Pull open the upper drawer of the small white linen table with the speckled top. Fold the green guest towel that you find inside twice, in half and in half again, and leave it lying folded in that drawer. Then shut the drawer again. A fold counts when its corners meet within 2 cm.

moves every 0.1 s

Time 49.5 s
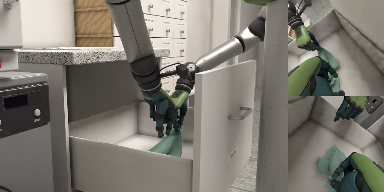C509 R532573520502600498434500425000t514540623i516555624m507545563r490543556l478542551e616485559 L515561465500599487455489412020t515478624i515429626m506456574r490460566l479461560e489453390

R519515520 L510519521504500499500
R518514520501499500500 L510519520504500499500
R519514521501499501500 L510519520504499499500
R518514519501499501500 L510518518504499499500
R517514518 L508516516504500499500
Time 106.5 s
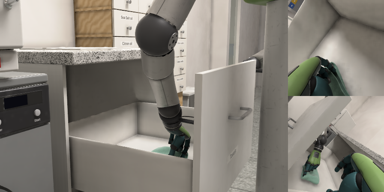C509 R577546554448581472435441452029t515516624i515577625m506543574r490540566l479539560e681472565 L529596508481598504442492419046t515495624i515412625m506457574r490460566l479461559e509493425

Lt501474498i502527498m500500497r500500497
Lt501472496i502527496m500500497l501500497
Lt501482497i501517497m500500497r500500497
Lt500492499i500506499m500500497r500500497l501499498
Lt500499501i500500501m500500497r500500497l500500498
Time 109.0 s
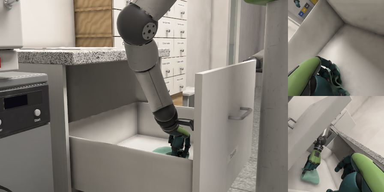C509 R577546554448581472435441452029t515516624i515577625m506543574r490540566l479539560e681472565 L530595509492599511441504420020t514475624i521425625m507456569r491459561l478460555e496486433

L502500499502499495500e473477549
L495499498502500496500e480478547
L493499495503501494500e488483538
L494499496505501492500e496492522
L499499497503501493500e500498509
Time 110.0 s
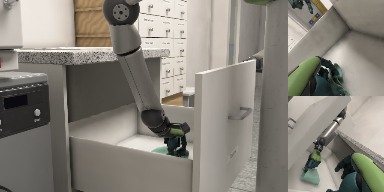C509 R577546554448581472435441452029t515516624i515577625m506543574r490540566l479539560e681472565 L528593508506598521443521421020t514475624i521425625m507456569r491459561l478460555e486475454

L499487502511498499500
L498493502514497498500
L498496505516497497500
L498497504515498497500
L498497504513498498500
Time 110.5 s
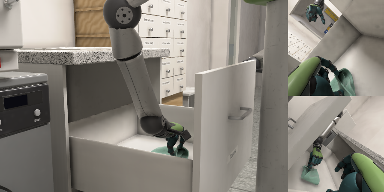C509 R577546554448581472435441452029t515516624i515577625m506543574r490540566l479539560e681472565 L527588510508589545447542426020t514475624i521425625m507456569r491459561l478460555e489479446

L498498504510498498500
L500499502506499499500
hold
hold
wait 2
Li500503500
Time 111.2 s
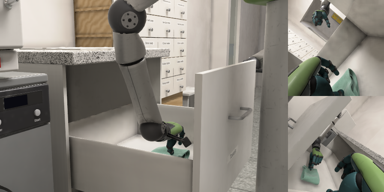C509 R577546554448581472435441452029t515516624i515577625m506543574r490540566l479539560e681472565 L527587512508584554449550430020t514475624i521425625m507456569r491459561l478460555e491482445

Li501508501
Li501514498
Li500515497
Li499515495
Li499513496
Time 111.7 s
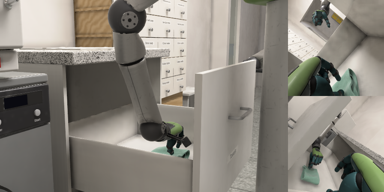C509 R577546554448581472435441452029t515516624i515577625m506543574r490540566l479539560e681472565 L527587512508584554449550430010t514475624i521444622m507456569r491459561l478460555e491481445

Li499511496
Li499510497
hold
hold
hold
hold
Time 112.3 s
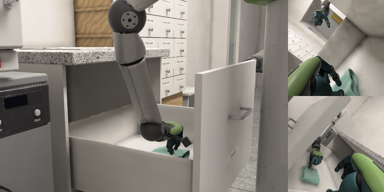C509 R577546554448581472435441452029t515516624i515577625m506543574r490540566l479539560e681472565 L527587512508584554449550430004t514475624i520456618m507456569r491459561l478460555e491481445

L500499497495497501500
L500498495491495502500
L500497493488494503500
L500498493487493503500
L500500493487492503500
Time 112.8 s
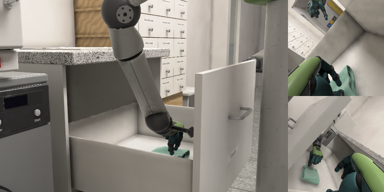C509 R577546554448581472435441452029t515516624i515577625m506543574r490540566l479539560e681472565 L527587509502591541454537420004t514475624i520456618m507456569r491459561l478460555e488478439

L499501493487492503500
L500502493487493502500e502500485
L500503493488494501500
L500504495490495501500
L500504496493496501500
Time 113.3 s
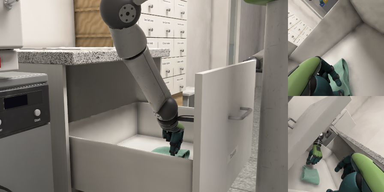C509 R577546554448581472435441452029t515516624i515577625m506543574r490540566l479539560e681472565 L526589504494598517465514407004t514475624i520456618m507456569r491459561l478460555e488478433

L500503498496498500500
hold
hold
hold
L499506502
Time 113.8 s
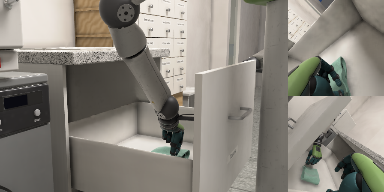C509 R577546554448581472435441452029t515516624i515577625m506543574r490540566l479539560e681472565 L526590503494599513467511406004t514475624i520456618m507456569r491459561l478460555e487478434

L499513503500500501500
L499513503
L499510501
L500506501
L501503501
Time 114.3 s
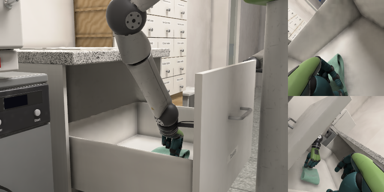C509 R577546554448581472435441452029t515516624i515577625m506543574r490540566l479539560e681472565 L526595505493599513466510406004t514475624i520456618m507456569r491459561l478460555e491482435

L501501502
L502500504
L503499506
L503499506
L503499506
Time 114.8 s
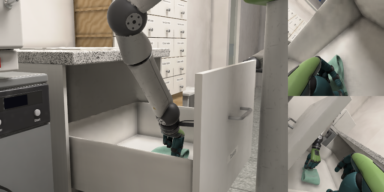C509 R577546554448581472435441452029t515516624i515577625m506543574r490540566l479539560e681472565 L527595507493599513467510406004t514475624i520456618m507456569r491459561l478460555e492482437

L503499505
hold
hold
hold
L500492501
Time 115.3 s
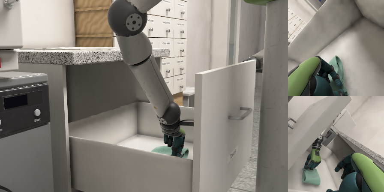C509 R577546554448581472435441452029t515516624i515577625m506543574r490540566l479539560e681472565 L528594508493599513467510406004t514475624i520456618m507456569r491459561l478460555e492482439

L502484503
L505484508498502501500
L509489512494504502500
L510493514493505502500
L507496509495504501500
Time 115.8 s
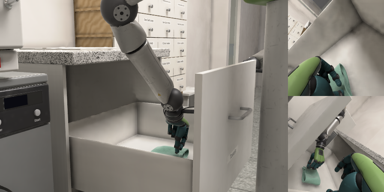C509 R577546554448581472435441452029t515516624i515577625m506543574r490540566l479539560e681472565 L532588513492599507461503408004t514475624i520456618m507456569r491459561l478460555e486476450

L503498504
hold
hold
L500500500t499511500i501486506
Lt497524500i500487505
Li500484506
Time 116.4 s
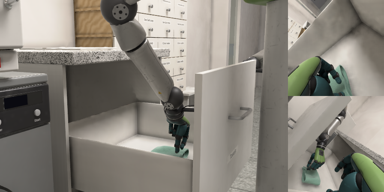C509 R577546554448581472435441452029t515516624i515577625m506543574r490540566l479539560e681472565 L532588513492599506460502408019t513485625i521446623m507456569r491459561l478460555e486475453

Lt497516500i499483504
Lt498509499i499483503
Li500483502
Li500483501
Lt500501500i500483500
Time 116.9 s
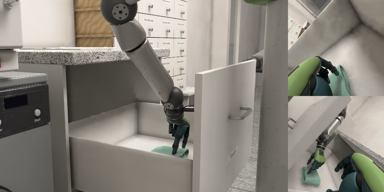C509 R577546554448581472435441452029t515516624i515577625m506543574r490540566l479539560e681472565 L532588513492599506460502408049t510503624i520421627m507456569r491459561l478460555e486475453

Li500485499
Li500489499
Li501492499
Li501494499
hold
